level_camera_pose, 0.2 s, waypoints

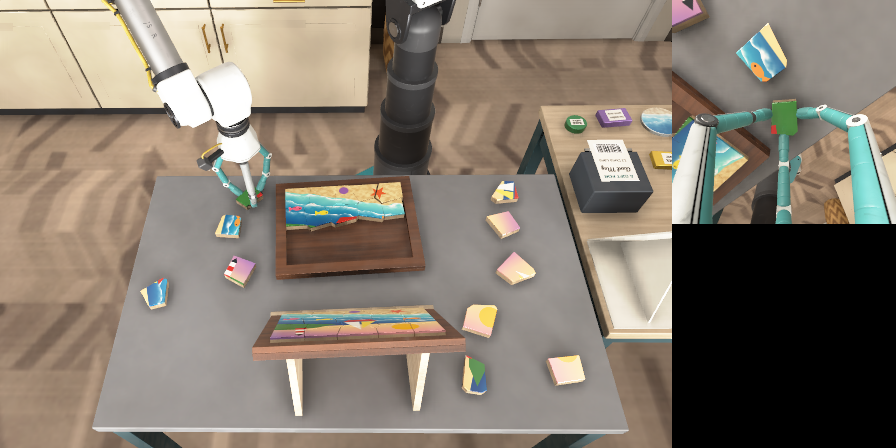R -200 895 687, 0 100 0, -31 0 95, 36, tips 0 -25 199, 22 13 199, -20 12 199. Base. Camera 1734, -1 83 56, 100 2 0
R450724422500600500469500595036t500500500i500500500m500500500 B500500500

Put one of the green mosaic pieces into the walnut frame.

R450723422500600500469500595022t500505499i494496498m505497499
